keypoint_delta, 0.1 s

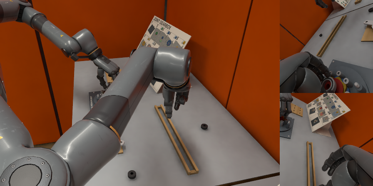R 96 396 558, -1 100 0, 36 0 93, 30, tips 16 23 124, 26 70 124, 6 70 124, -13 40 66. L -129 481 842, 2 100 0, -94 2 33, 30, tips 17 -25 123, 26 -71 124, 6 -72 124, -13 -42 57. Base. Camera 559, 0 52 85, 100 0 0

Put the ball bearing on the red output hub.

R501500501501501503498501495t500500500i500500500m500500500r500500500 L501496501515500494484501505t500492498i500504499m500504499r500501501 B500500500
